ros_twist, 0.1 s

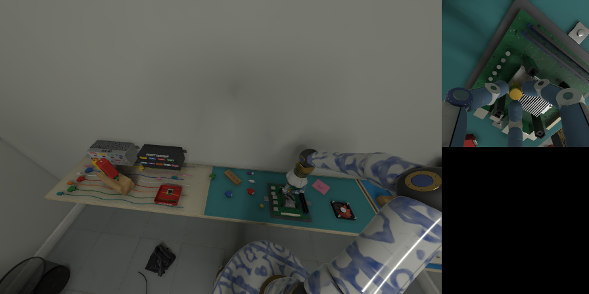R 510 26 58, 0 -1 -100, -92 -40 0, 21, tips 0 -19 147, 16 9 146, -16 9 146. Base. Head 25 45. Camera 14 185 754, 64 30 -71, 42 -91 0

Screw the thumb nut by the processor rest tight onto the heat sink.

twist: {linear: {x: 0.000, y: 0.000, z: 0.000}, angular: {x: -0.01, y: 0.02, z: 0.03}}
gripper: {position: 0.021}
thumb: {thumb_x: 0.000, thumb_y: 0.000, thumb_z: 0.000}
index: {index_x: 0.000, index_y: 0.000, index_z: 0.000}
middle: {middle_x: 0.000, middle_y: 0.000, middle_z: 0.000}
cmd_vel: {linear: {x: 0.000, y: 0.000}, angular: {z: 0.00}}
head: {pan: 0.00, tilt: 0.00}
